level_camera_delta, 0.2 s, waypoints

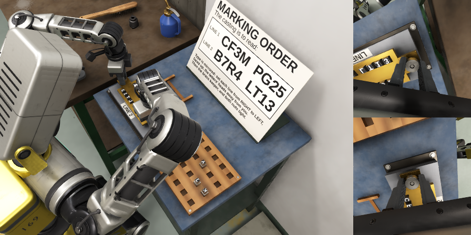R -85 860 526, 0 100 1, -85 1 -52, 27. L -210 862 712, 1 100 0, 4 0 100, 24. Base. Camera 912, -2 85 53, 100 2 0

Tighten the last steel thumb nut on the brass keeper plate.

R499499501500500500512 L500499501500499500514 B500500500
